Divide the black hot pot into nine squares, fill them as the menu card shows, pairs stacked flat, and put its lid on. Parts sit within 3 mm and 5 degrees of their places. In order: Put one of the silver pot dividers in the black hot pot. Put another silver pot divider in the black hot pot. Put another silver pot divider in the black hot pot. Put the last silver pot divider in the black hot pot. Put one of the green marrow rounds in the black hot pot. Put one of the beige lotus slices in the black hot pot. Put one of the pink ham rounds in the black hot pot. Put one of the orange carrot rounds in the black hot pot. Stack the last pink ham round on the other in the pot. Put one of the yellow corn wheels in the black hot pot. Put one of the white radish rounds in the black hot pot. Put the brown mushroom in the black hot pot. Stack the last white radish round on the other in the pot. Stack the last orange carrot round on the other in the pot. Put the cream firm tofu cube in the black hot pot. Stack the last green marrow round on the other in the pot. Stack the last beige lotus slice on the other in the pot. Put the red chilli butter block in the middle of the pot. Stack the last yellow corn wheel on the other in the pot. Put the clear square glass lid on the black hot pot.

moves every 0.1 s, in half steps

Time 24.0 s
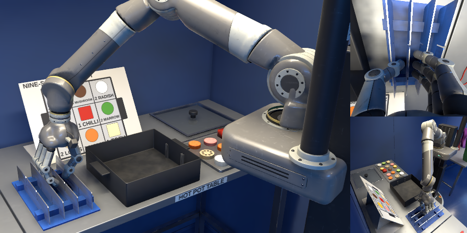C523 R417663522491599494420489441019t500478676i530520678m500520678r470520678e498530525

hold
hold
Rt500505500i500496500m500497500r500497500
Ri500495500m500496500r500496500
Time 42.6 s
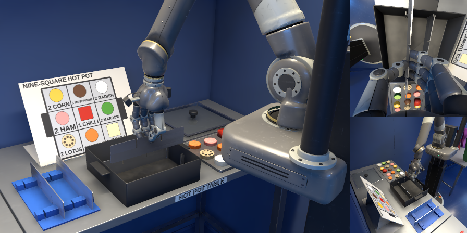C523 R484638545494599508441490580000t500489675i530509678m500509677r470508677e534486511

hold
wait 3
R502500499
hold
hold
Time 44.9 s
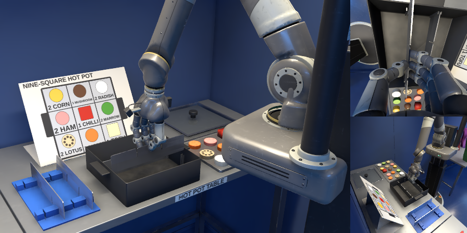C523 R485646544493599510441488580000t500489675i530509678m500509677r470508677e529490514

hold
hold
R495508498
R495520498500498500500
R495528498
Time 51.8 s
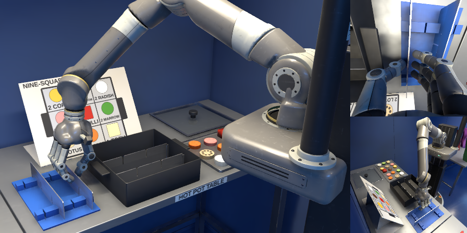C523 R426663528492599494420490441014t500481676i530518678m500518678r470518678e505528533

hold
hold
Rt500505500i500495500m500495500r500497501
Rt500506500m500494500r500496501
Ri500495500m500494500r500495500
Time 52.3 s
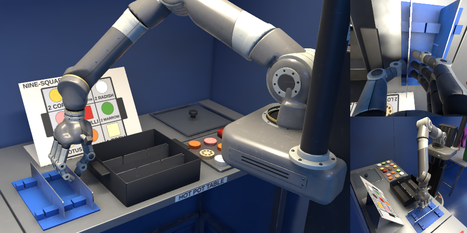C523 R426663528492599494420490441008t500483676i530515678m500514679r470516679e505528533

Rt500506500i500494500m500494500r500494500
Rt500506500i500494500m500494500r500494500
Ri500494500r500494500
Rt500504498i500498499m500497499r500498499
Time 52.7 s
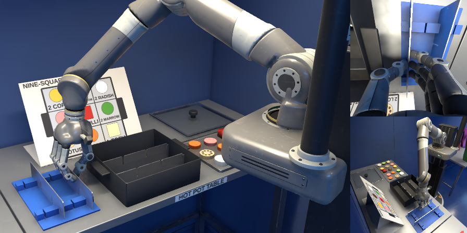C523 R426663528492599494420490441000t500487677i530510679m500510679r470510679e505528533

Rt500512494i500495497m500493496r500495497
Rt500520489i500491495m500490494r500492495
Rt500521489i500490495m500489494r500490495
Ri500489496m500488495r500490496
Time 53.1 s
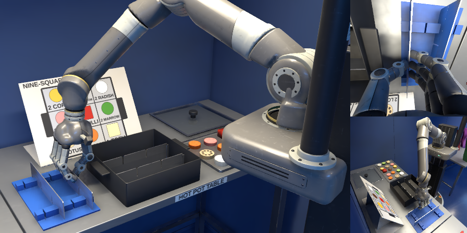C523 R426663528492599494420490441000t500489676i530509678m500509678r470510678e505528533

hold
hold
Ri500489495
hold
R501496502
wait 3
R501480502
R501458502
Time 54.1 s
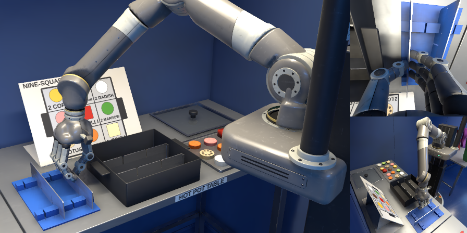C523 R426662528492599494420490441000t500489676i530509678m500509678r470509678e506527533

R501432502
R503412501
R514402508
R535408517e553440505
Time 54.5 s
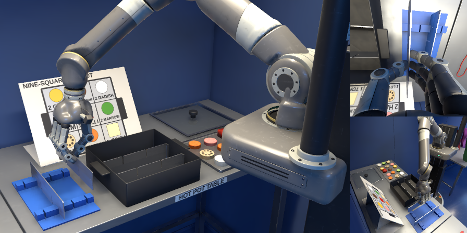C523 R426647529491599494420489441000t500489676i530509678m500509678r470510678e512516531

R562436532
R584470547
R594490553
R595498554
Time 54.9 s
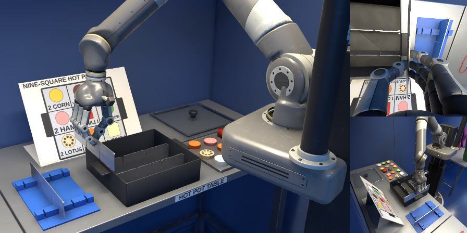C523 R444636538491599494420489441000t500489676i530509678m500509678r470510678e527505535

R595502554
R594502553
R594502553
R591502552
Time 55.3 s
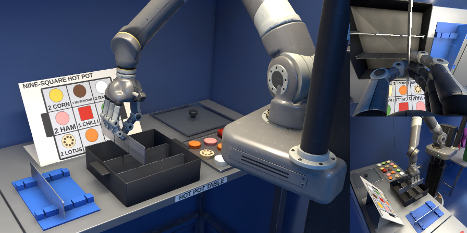C523 R464637550491599494420489441000t500489676i530509678m500509678r470510678e541500539

R592504549
R590504546
R573504537
R553502525
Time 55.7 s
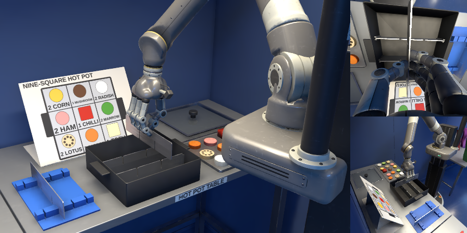C523 R483638559491599494420489441000t500489676i530509678m500509678r470510678e553497541

R525500511
R506500503
hold
hold
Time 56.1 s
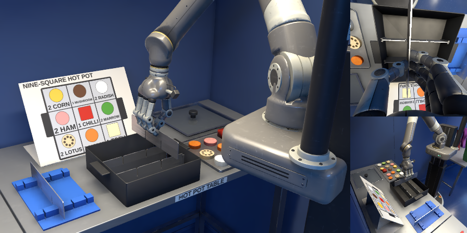C523 R486638561491599494420489441000t500489676i530509678m500509678r470510678e555497541

hold
hold
hold
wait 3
R501504502504500503500
